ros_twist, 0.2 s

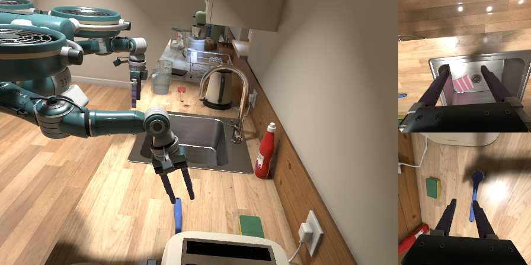R 540 -275 1058, 34 2 -94, -94 -6 -34, 40. L 309 277 1093, 0 0 -100, 0 100 0, 80. Camera 535 -920 1576, 4 89 -45, 99 1 11

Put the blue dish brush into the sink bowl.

right_twist: {linear: {x: 0.002, y: 0.001, z: -0.072}, angular: {x: 0.00, y: 0.00, z: 0.00}}
right_gripper: {position: 0.040}
left_twist: {linear: {x: 0.000, y: 0.000, z: -0.074}, angular: {x: 0.00, y: 0.00, z: 0.00}}
left_gripper: {position: 0.080}
